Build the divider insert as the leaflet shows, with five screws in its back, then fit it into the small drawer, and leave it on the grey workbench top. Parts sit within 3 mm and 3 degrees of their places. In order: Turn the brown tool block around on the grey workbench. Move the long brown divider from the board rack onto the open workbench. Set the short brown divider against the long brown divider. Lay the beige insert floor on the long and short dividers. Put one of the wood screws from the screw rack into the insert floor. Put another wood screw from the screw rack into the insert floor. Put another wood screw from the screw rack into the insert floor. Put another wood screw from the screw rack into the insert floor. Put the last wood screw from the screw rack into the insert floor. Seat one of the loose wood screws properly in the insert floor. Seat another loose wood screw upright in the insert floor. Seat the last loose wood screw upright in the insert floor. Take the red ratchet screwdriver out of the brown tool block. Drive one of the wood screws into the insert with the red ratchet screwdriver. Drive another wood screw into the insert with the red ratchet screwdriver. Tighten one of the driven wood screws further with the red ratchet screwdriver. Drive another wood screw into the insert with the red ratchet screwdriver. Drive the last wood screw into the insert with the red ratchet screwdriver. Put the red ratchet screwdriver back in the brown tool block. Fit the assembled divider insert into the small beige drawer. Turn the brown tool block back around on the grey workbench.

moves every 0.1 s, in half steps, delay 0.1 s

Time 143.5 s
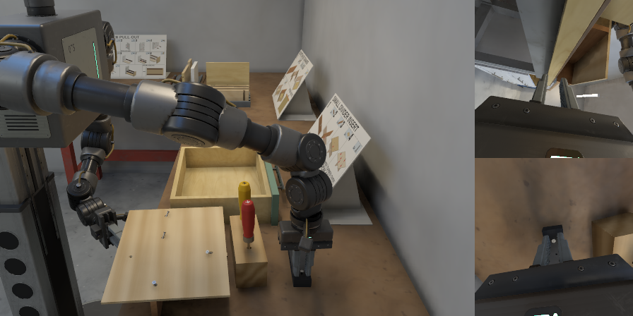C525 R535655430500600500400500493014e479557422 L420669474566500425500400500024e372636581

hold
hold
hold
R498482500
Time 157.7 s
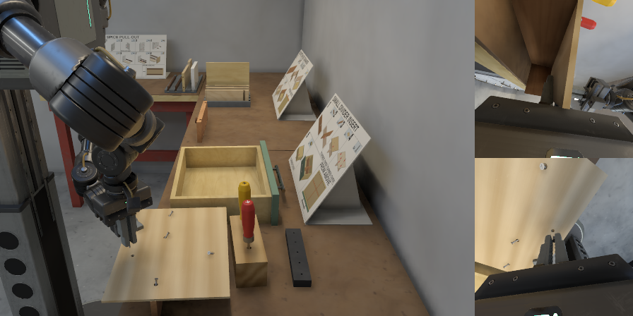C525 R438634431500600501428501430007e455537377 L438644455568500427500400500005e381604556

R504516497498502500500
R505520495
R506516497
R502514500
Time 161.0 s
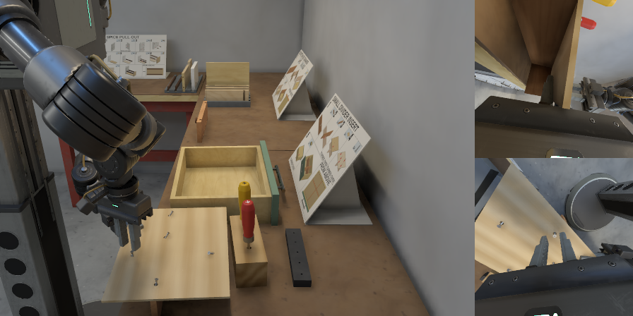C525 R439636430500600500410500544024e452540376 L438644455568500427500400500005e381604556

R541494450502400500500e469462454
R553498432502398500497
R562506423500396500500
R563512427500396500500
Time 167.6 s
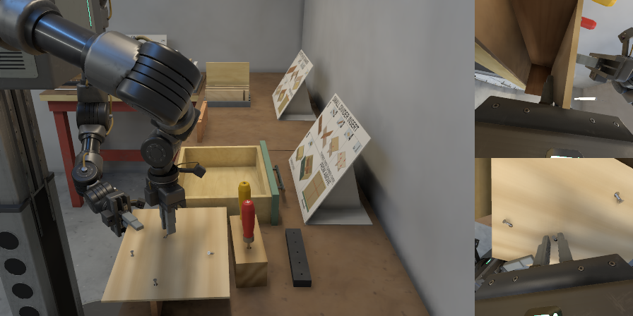C525 R457640450500600500561500421016e469537399 L438644456568500426500400500005e382604556

hold
hold
R502502500500494500500
R502504500500488500500
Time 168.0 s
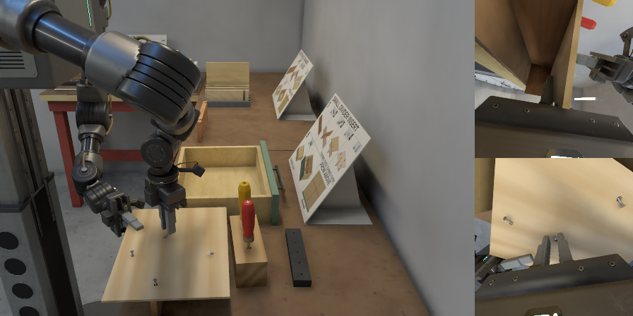C525 R456640450500600500564500423016e469537399 L438644455568500426500400500005e382604556

R500504498500488500500
R500502498500492500500
R500506500
R500512502
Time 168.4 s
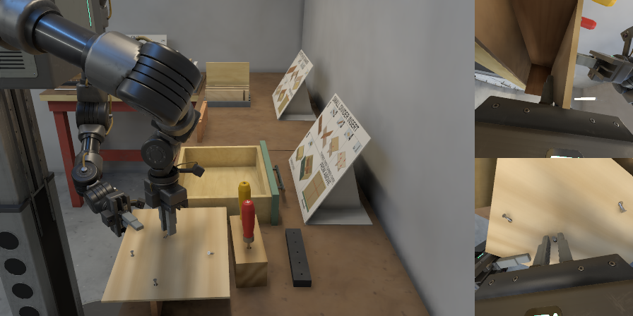C525 R457640450500600500569500427016e469537399 L438644455568500426500400500005e382604556

R500510502
R500504500
hold
R500500500500500500493
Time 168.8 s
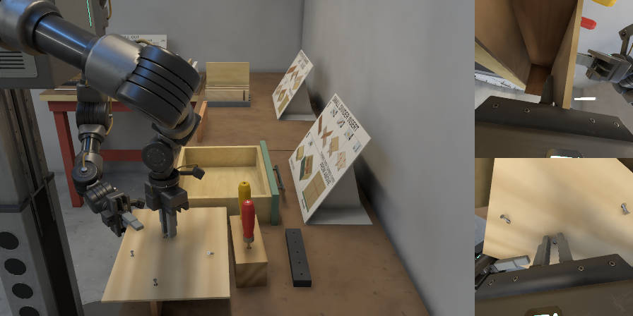C525 R457642450500600500569500428016e468539400 L438644455568500426500400500005e382604556

hold
hold
hold
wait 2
R497498496
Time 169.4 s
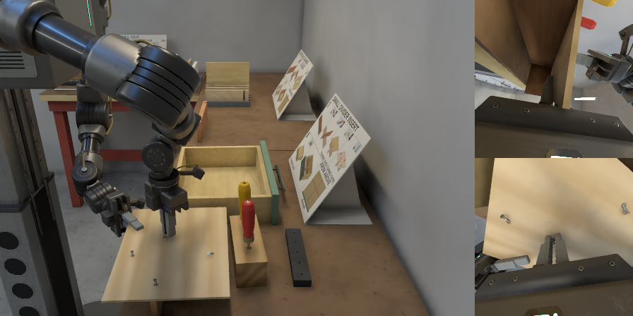C525 R457642450500600500569500428008e468539400 L438644455568500426500400500005e382604556

R495496493
R493494491
R493494493
R493494495
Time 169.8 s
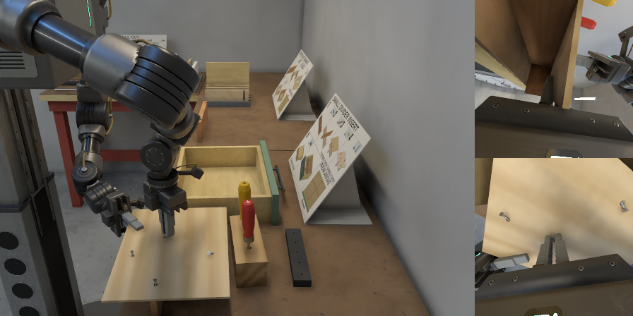C525 R456641449500600500569500428008e468538398 L438644455568500426500400500005e382604556

R493496495
R493498495
R493500495
R495500497
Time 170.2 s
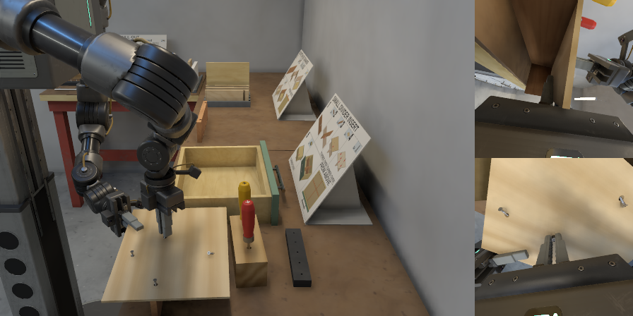C525 R455641448500600500569500428008e468538397 L438644455568500426500400500005e382604556

hold
hold
hold
hold
R502500502
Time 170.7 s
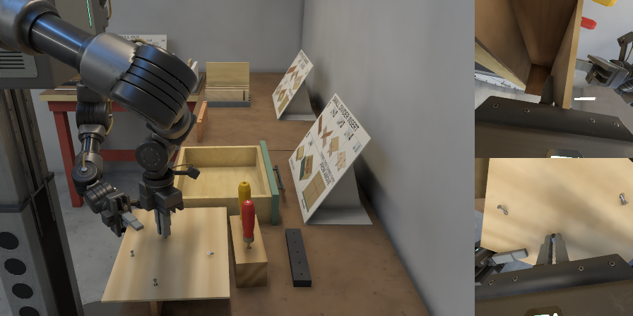C525 R454641448500600500569500428008e467538397 L438644455568500426500400500005e382604556

R503500504
R503502504
R502504502
hold
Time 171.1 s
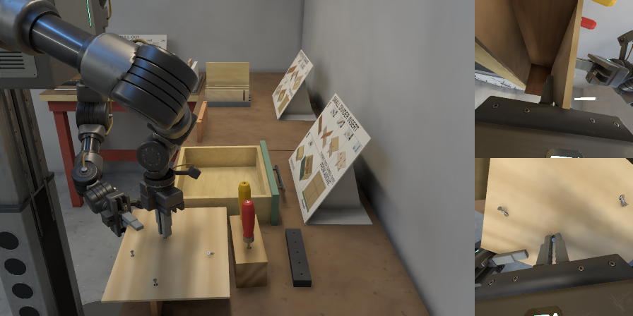C525 R455641448500600500569500428008e468538397 L438644455568500426500400500005e382604556

hold
hold
R498500500500500500495
hold
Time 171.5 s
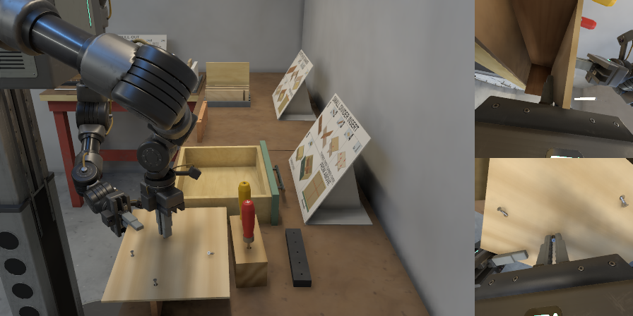C525 R455641448500600500569500428008e468538397 L438644455568500426500400500005e382604556

hold
R500500500
R500502500
R500504500
R500504500
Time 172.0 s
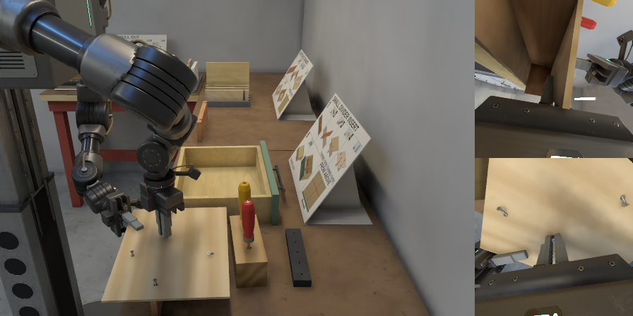C525 R455642448500600500569500428007e467538397 L438644455568500426500400500005e382604556

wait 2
R500502500
R500504500500508500500
R500504500500546500500
R502504500500588500500
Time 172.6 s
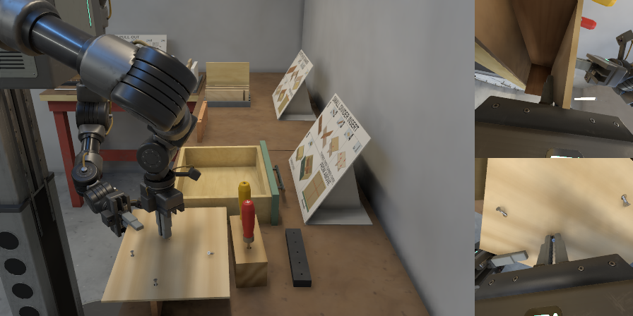C525 R455642448500600500568500427007e467539397 L438644455568500426500400500005e382603556

R502504500500614500500e491516491
R500504500500622500500
R500502498500622500500
R502502498500614500517
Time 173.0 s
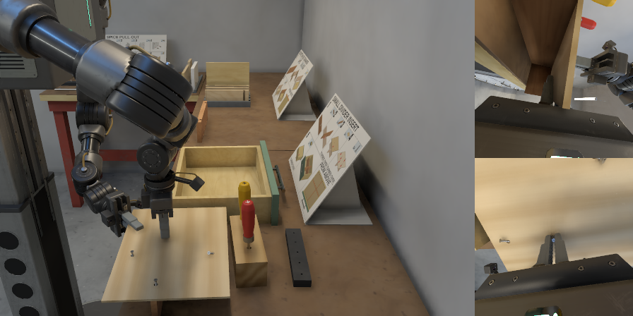C525 R455642448500600500497500400007e465542395 L438644456568500427500400500005e381604556

R502502498500578500500
hold
hold
hold
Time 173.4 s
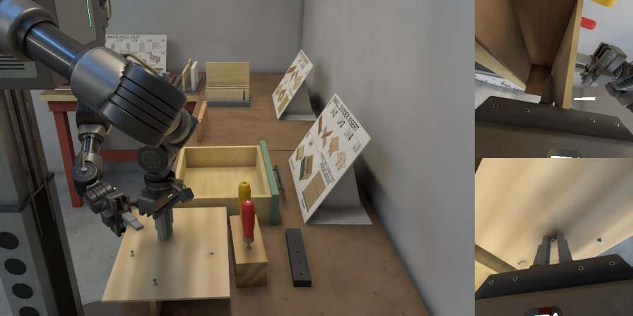C525 R455642448500600500455500411022e463544394 L438644455568500427500400500005e381604556

hold
R498498500
R498484500
R500468498e510474503
R502468500
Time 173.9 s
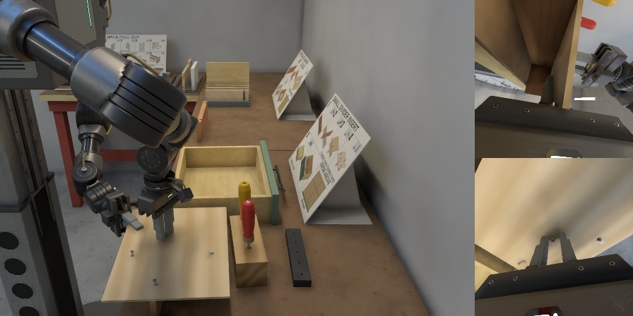C525 R455640448500600500455500411024e464542393 L438644455568500427500400500005e381604556

R502478500
R500490500
R500496500
hold
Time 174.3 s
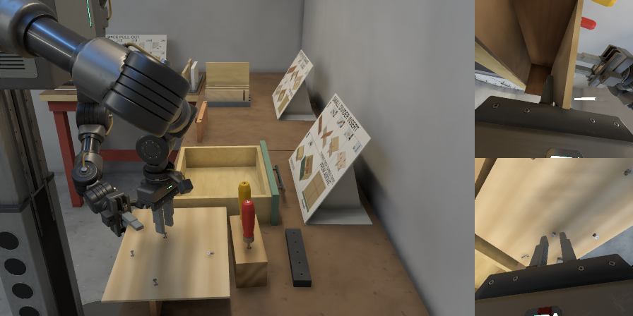C525 R455636447500600500455500411024e465539393 L438644456568500427500400500005e381604556

hold
hold
R500496518500466500492
R499490536498430500500
R501492563498410500500
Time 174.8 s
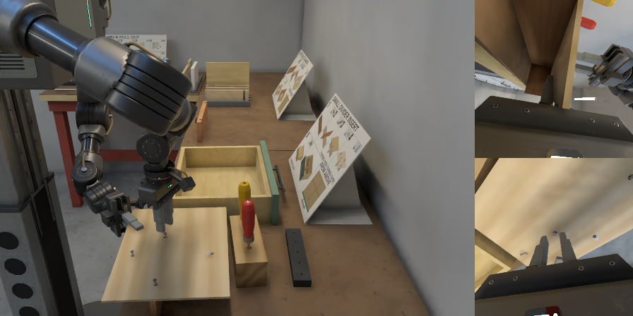C525 R455635451500600500475500403016e467539397 L438644455568500427500400500005e381604556

R503498578500408500500
R502508589500408500500e532504599
R502514587500408500500e526504599
R500522573500408500500e518506586
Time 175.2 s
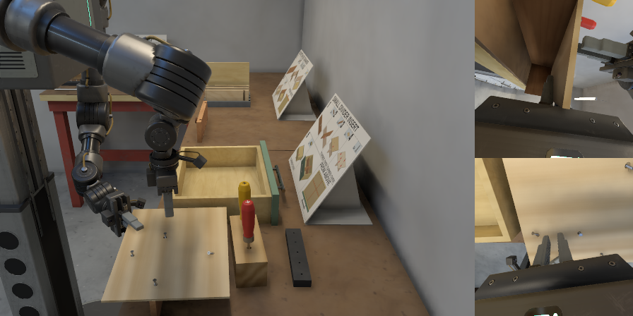C525 R455636465500600500530500405016e472539410 L438644456568500426500400500005e382604556

R501522552500414500500
R500516528500442500500
hold
hold
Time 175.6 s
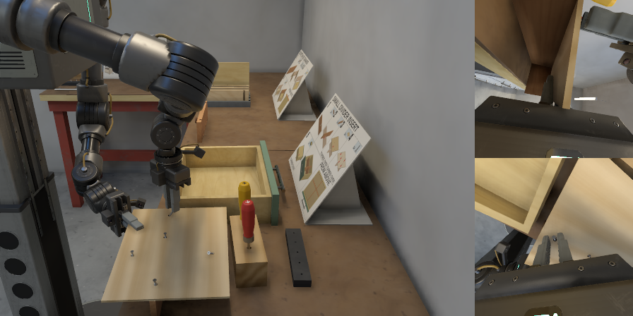C525 R455640474500600499572500430016e475541424 L438644456568500426500400500005e382604556

hold
R500504500502500500500
R498508500
R498512500
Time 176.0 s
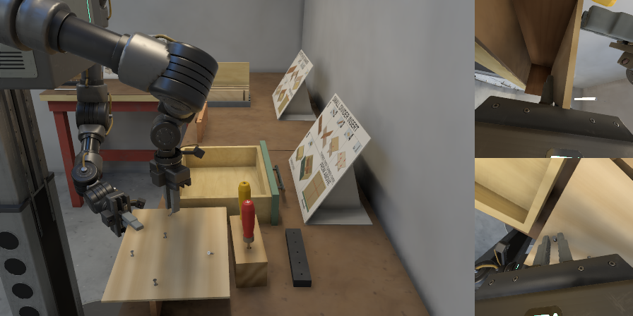C525 R455640474500600500572500431016e475541424 L438644456568500426500400500005e381604556

R498514500
hold
hold
hold
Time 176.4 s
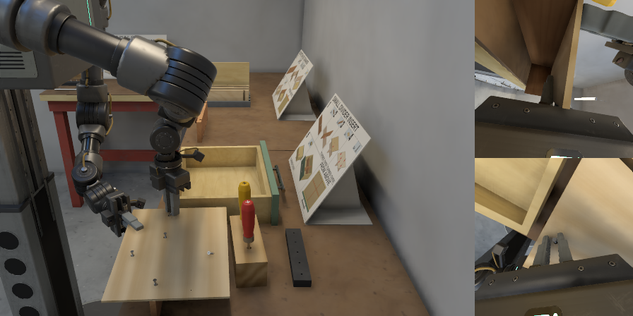C525 R455642474500600500572500431016e474543424 L438644456568500426500400500005e381604556

R500500498500500500493
hold
R500500500
hold
hold
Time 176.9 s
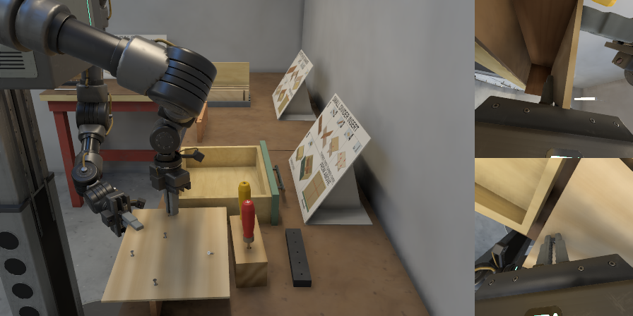C525 R455642474500600500572500431008e474543424 L438644456568500426500400500005e382604556

hold
R498498498
R495496497
R493494495
R495494493
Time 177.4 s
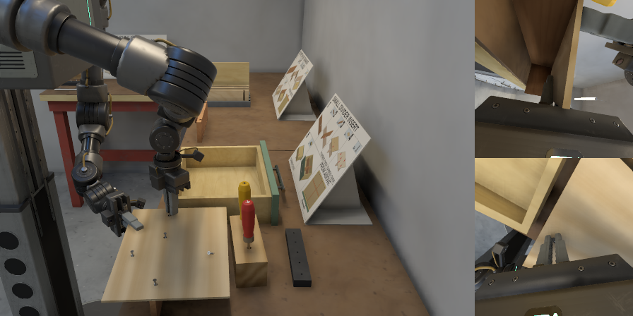C525 R455642474500600500572500431008e474542423 L438644456568500426500400500005e382604556

R493496493
R493498493
R493500493
R495500495
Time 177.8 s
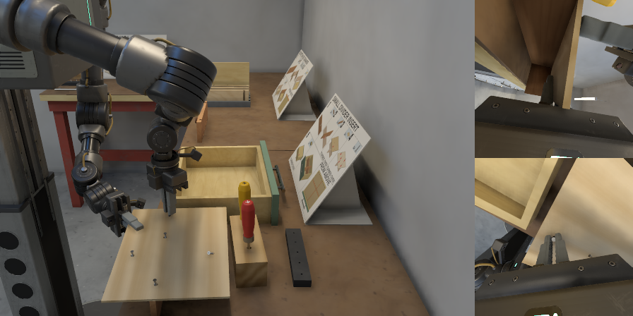C525 R453641472500600500572500431008e474542422 L438644455568500427500400500005e381604556

hold
hold
hold
hold
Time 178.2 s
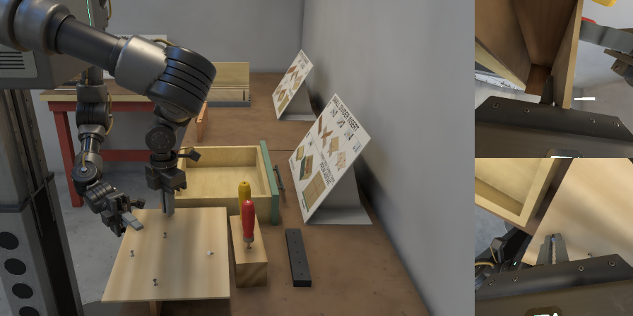C525 R453641472500600500572500431008e474542422 L438644455568500427500400500005e381604556

hold
R500500502
hold
hold
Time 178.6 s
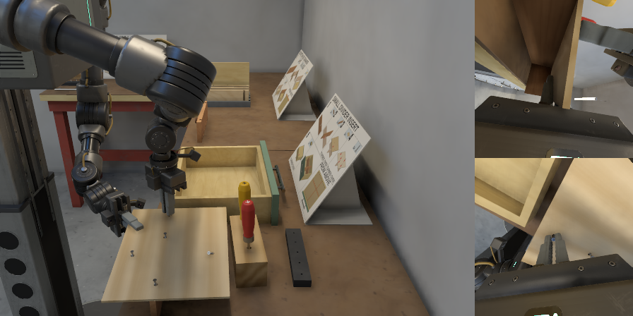C525 R453641472500600500572500431008e474542422 L438644455568500427500400500005e381604556

R500502500500500500495
hold
R500502500
hold
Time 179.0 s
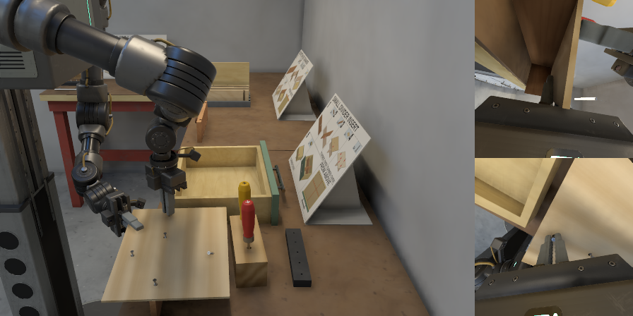C525 R453641472500600500572500431007e474542422 L438644456568500426500400500005e382604556

hold
R500504500
R500506498
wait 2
R500496498
R500488498
R502478500
R502474500
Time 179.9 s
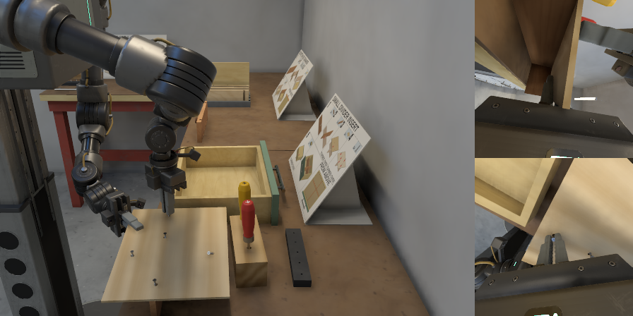C525 R453640472500600500572500431007e474542422 L438644455568500426500400500005e382604556

R502476500
R500482500
hold
R500496502
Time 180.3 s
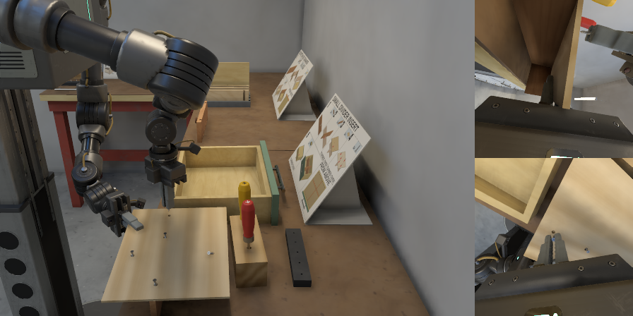C525 R453636472500600500572500431007e475538422 L438644455568500426500400500005e382604556

hold
hold
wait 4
L500500502500502500500
hold
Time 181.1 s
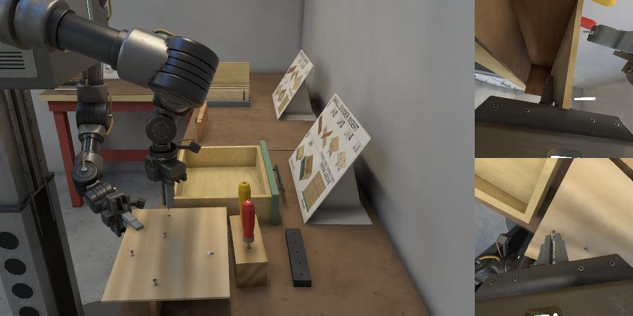C525 R453635472500600500572500431007e475538422 L438644455568500426500400500005e382604556

L500500500
hold
hold
hold
hold
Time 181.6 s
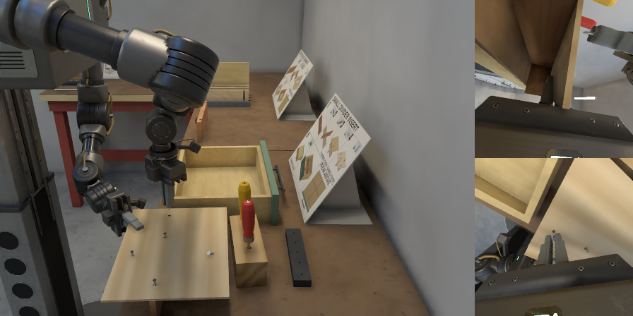C525 R453635472500600500572500431007e475538422 L438644456567500426500400500005e382604557

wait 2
R500508500 L500502498
R502516502
R502518502
R502512502
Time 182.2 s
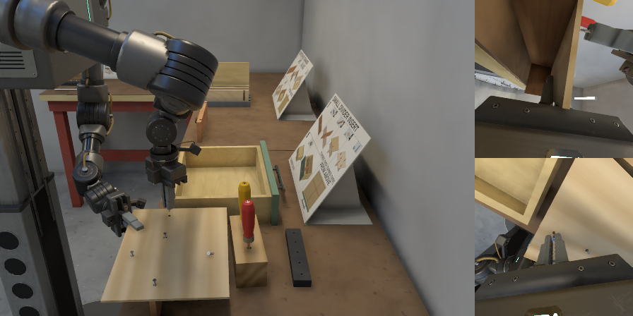C525 R453637472500600500572500431007e475539422 L438644455567500426500400500005e382604556

R502512502
R500516500
R498518500
R500516500
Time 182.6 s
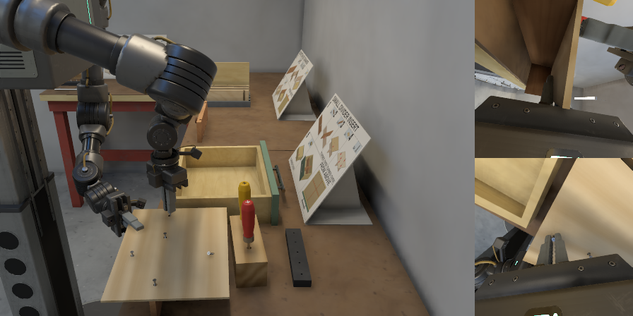C525 R454640472500600500572500431007e474541422 L438644455567500426500400500005e382604556

R500510500
R500506500
hold
hold
R497506496
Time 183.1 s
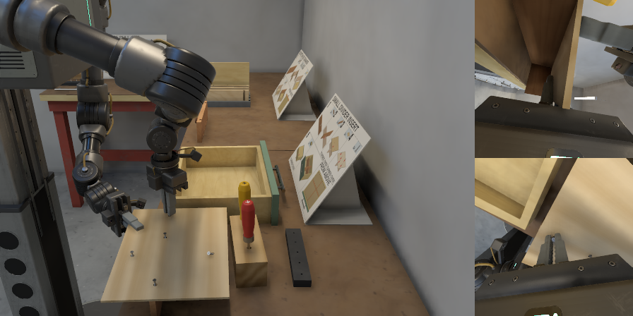C525 R454641472500600500572500431006e474543422 L438644455567500426500400500005e382604556

R497506494500508502500
R495506495500546502500
R495506495498590502500e493516491
R495504497498614500500
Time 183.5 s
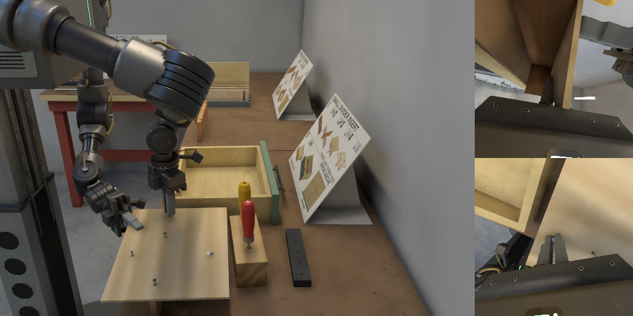C525 R454642472500600501557501418007e473543421 L438644455567500426500400500005e382604556

R495504497498620502500
R496504499500620502500
R498504498500614502518
R498504498498576500500
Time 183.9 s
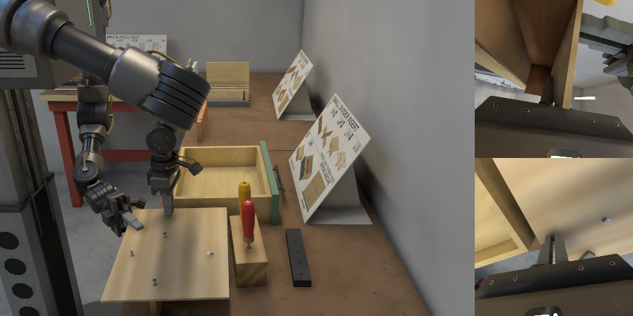C525 R453642472500600501481501402007e471547419 L438644455567500426500400500005e382604556

R498504498498534500500
hold
R500496500
R500480500e510480503
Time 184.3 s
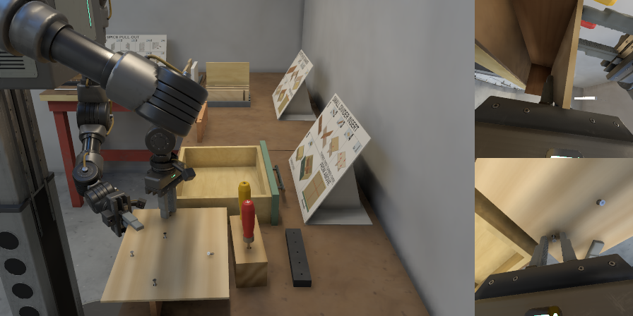C525 R453642472500600500458500409025e470550418 L438644455567500426500400500005e382604556

R500466500e519462507
R500466500e522456511
R500478500e516468510
Re509482505
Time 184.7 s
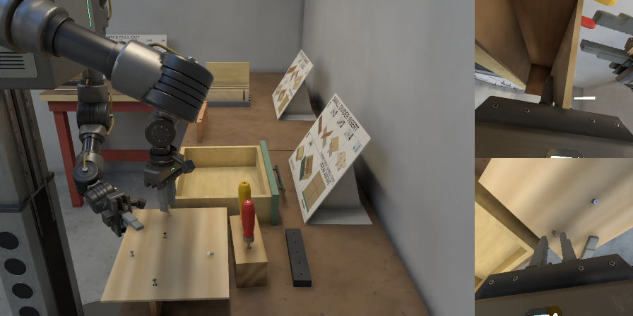C525 R453637472500600500458500409025e473544419 L438644455567500426500400500005e382604556

hold
hold
hold
R502502500500462500494
R502504498500424500500
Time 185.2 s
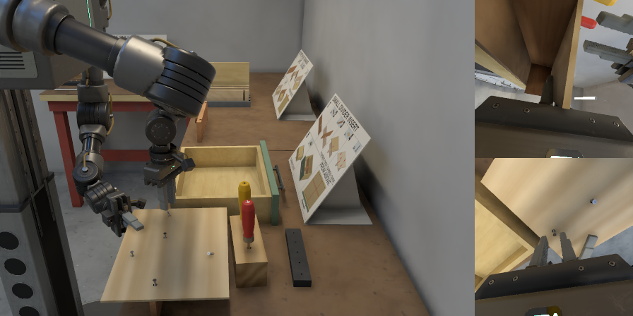C525 R453636472500600500458500409025e474542420 L438644455567500426500400500005e382604557

R504506497500402500500
R502506498500400500500e507486507
R502506498500400500500
R502506500500400500500
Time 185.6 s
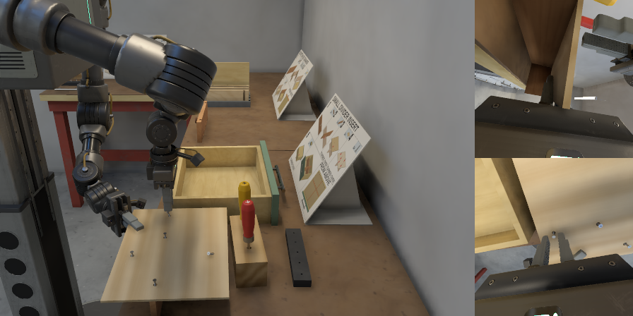C525 R453637471500600500515500401019e474540421 L438644455567500426500400500005e382604557

R502506500500400502500
R502506498500406500500
R502504500502438500500
hold
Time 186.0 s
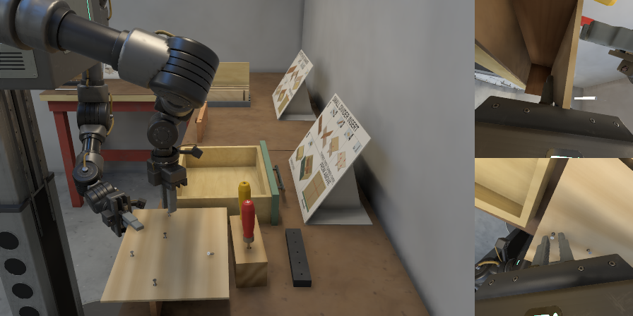C525 R454638471500600500573500432019e475538423 L438644455567500426500400500005e382604557

hold
hold
R500506500500500500497 L502502500
R500512500e499504504
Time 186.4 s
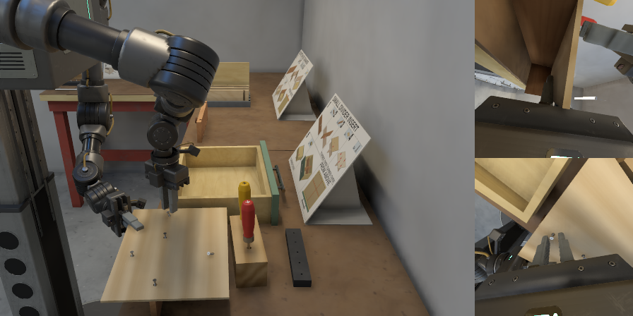C525 R454639471500600500581500441019e475538423 L438644455567500426500400500005e382604557

R498514500500500500507e497508506 L504500499
R498512500e499506504
R498510500
hold
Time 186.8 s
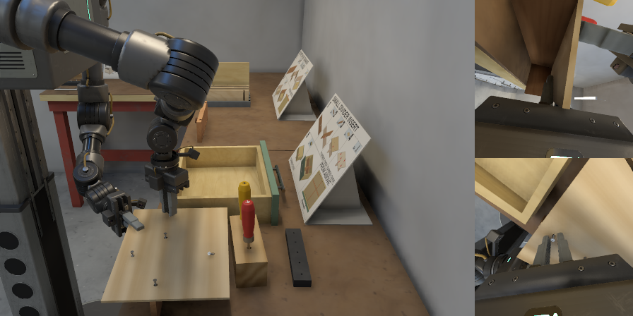C525 R454641471500600500581500441016e475540423 L438644455567500426500400500005e382604557

hold
hold
R500500500500500500493
hold
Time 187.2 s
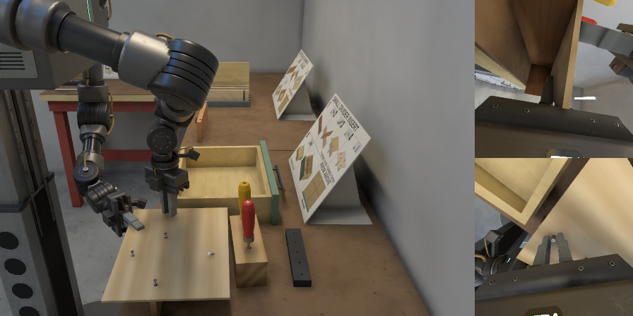C525 R454642471500600500581500441016e475540423 L438644455567500426500400500005e382604557

hold
hold
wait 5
R502500502
R503500504500500500495
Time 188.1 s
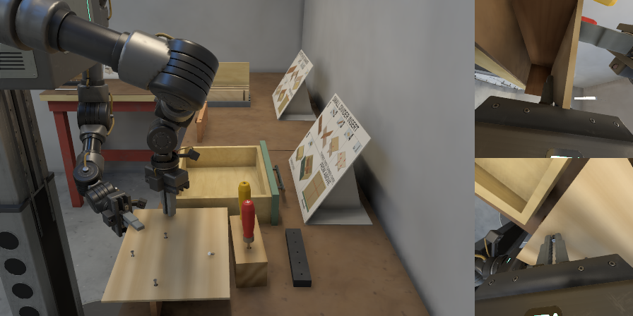C525 R454642471500600500581500441008e475540423 L438644455567500426500400500005e382604557

hold
hold
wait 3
R502502502
R504504501500508500500
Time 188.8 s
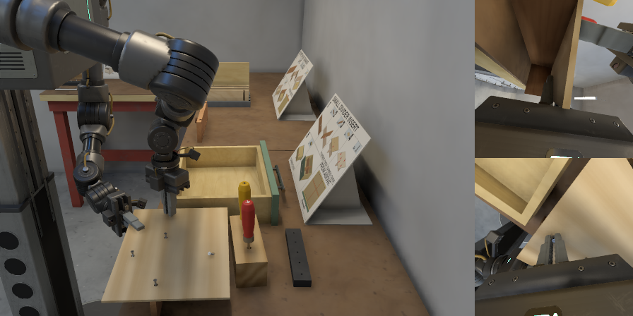C525 R454641472500600500581500441007e475540424 L438644455567500426500400500005e382604557

R504504501500546500500
R504504499500588500500
R504504497500614498500
R504504497500620498500
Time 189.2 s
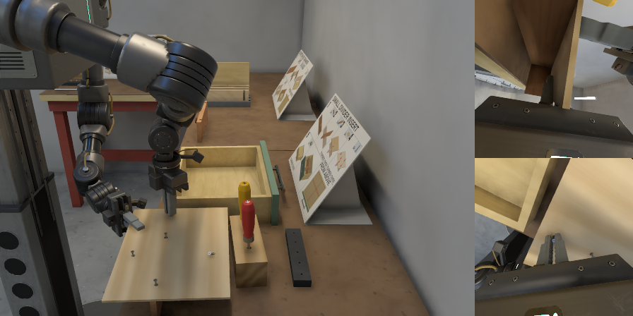C525 R454642472499600500561500420007e474541423 L439644455567500426500400500005e382604557

R501504496500622500500e488522486
R499504496500614500518
R499504496500576500500
R500504498500534500500 L500500500
